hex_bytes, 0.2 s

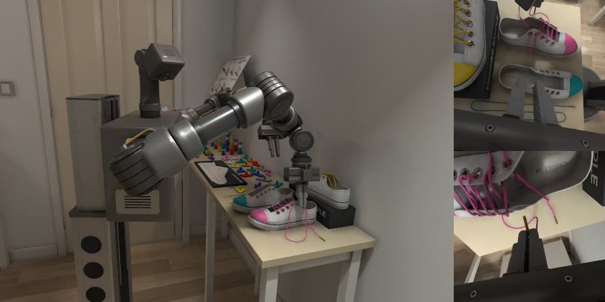R 268 398 893, 5 97 -25, 98 0 20, 2. L 208 292 1129, 12 81 -57, -98 0 -20, 12. Base. Camera 507, 1 25 97, 100 -4 0

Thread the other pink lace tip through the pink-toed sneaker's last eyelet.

83B7F680D800800800F29800800800800800800E31800800800
